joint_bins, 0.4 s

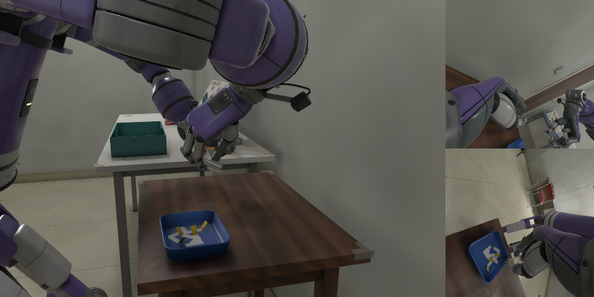R joints 95 51 -81 106 116 -92 -154, 362 -123 170, -1 57 -82, -96 -24 -16, 13, tips 14 33 125, 24 62 126, 6 62 125, -10 43 56. L joints 96 55 -124 92 -135 -49 -67, 435 94 162, -27 -96 3, -96 27 11, 11, tips 14 -34 124, 24 -60 125, 6 -60 125, -10 -40 66. Torso joints 426. Base. Camera 256 -712 331, 21 95 -23, 98 -22 0

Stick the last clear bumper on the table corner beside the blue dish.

124 139 120 157 102 127 132 0 128 128 128 128 128 128 128 128 128 128 128 128 136 143 131 137 107 143 93 28 128 128 128 128 128 128 128 128 128 128 128 128 128 128 128 128
